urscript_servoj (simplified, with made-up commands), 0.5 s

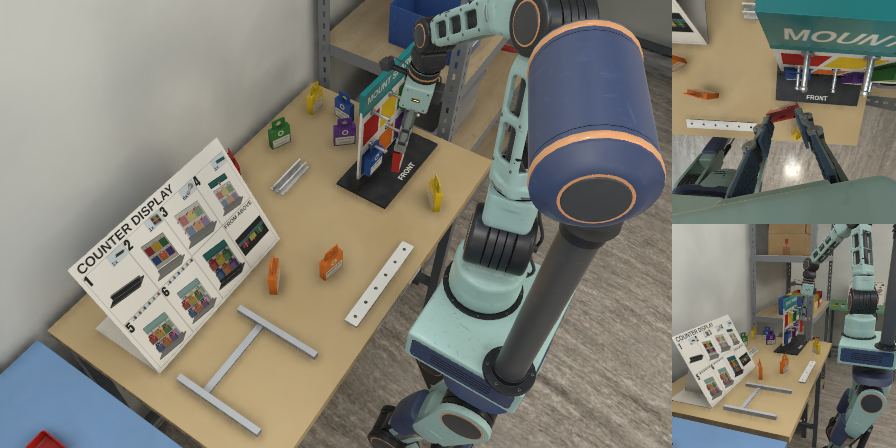R joints 76 14 36 120 -3 44 -57, 349 -261 1052, 13 3 -99, 31 -95 1, 39. Torso joints 416. Base. Camera -75 672 2018, 34 -52 -79, -84 -55 0
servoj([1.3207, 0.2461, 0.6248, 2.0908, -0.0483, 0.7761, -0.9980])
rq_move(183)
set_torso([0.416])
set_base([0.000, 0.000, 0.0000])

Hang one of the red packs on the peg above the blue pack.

servoj([1.2651, 0.2379, 0.5513, 2.0311, -0.0454, 0.8032, -0.7079])
rq_move(197)
